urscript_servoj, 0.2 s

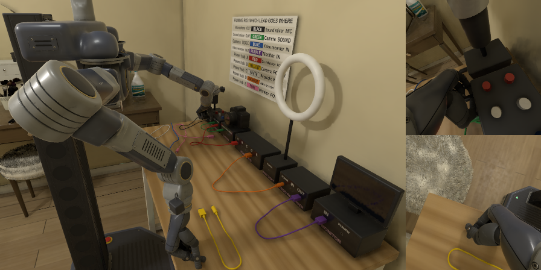R joints 97 94 -140 113 -133 51 50, 251 -495 26, 61 -35 -71, -77 -3 -64, 0, tips 30 55 118, 19 39 121, 6 45 63, -10 43 56, -22 42 51. L joints 43 76 -109 69 -124 79 -36, 559 350 30, 26 -15 -95, 20 -96 21, 1, tips 16 -35 105, 19 -57 107, 6 -45 63, -10 -43 56, -22 -42 51. Torso joints 580. Base. Camera 131 -900 567, 27 87 -43, 96 -29 0
servoj([1.6936, 1.6413, -2.4518, 1.9795, -2.3148, 0.8850, 0.8796]) # right
rq_move(255) # right
set_thumb([0.030, 0.055, 0.118]) # right
set_index([0.019, 0.039, 0.121]) # right
set_middle([0.006, 0.045, 0.063]) # right
set_ring([-0.010, 0.043, 0.056]) # right
set_little([-0.022, 0.042, 0.051]) # right
servoj([0.7560, 1.3343, -1.8956, 1.2105, -2.1556, 1.3733, -0.6201]) # left
rq_move(253) # left
set_thumb([0.016, -0.035, 0.105]) # left
set_index([0.019, -0.057, 0.107]) # left
set_middle([0.006, -0.045, 0.063]) # left
set_ring([-0.010, -0.043, 0.056]) # left
set_little([-0.022, -0.042, 0.051]) # left
set_torso([0.580])
set_base([0.000, 0.000, 0.0000])

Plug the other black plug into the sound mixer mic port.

set_thumb([0.022, 0.077, 0.105]) # right
set_index([0.025, 0.015, 0.102]) # right
set_ring([-0.011, 0.043, 0.055]) # right
set_little([-0.021, 0.042, 0.051]) # right
servoj([0.7777, 1.3401, -1.9051, 1.2453, -2.1669, 1.3592, -0.6311]) # left
rq_move(255) # left
set_thumb([0.020, -0.045, 0.100]) # left
set_index([0.020, -0.047, 0.102]) # left
set_middle([0.006, -0.046, 0.063]) # left
set_base([0.000, 0.000, -0.0002])
